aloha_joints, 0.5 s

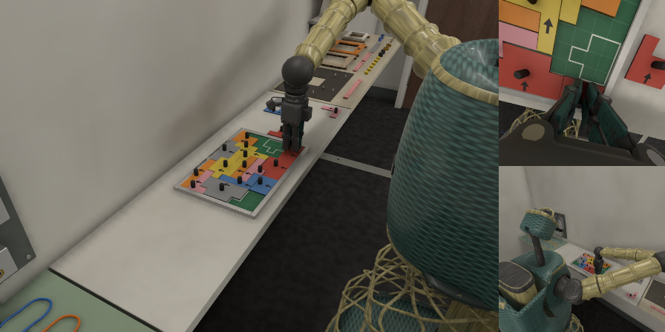R joints 121 51 58 138 98 71 -93, 494 -161 36, 0 0 -100, -12 -99 0, 12. Torso joints 505. Camera 242 836 657, 30 -76 -57, -93 -37 1
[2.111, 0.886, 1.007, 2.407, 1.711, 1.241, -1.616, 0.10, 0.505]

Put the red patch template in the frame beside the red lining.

[2.111, 0.881, 1.004, 2.408, 1.705, 1.244, -1.610, 0.24, 0.505]
